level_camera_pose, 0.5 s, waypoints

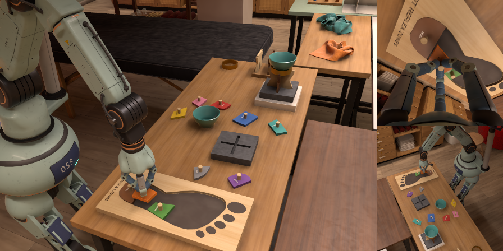R -173 656 636, -1 100 0, 97 1 -24, 6, tips 0 -9 145, 11 6 145, -10 6 145. Base. Camera 1570, -4 58 81, 100 7 0
R457664409499600500597501476006t500500500i500500500m500500500 B500500500

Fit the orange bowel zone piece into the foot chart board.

R457667409499600500597501475000t500513492i482490488m519491488
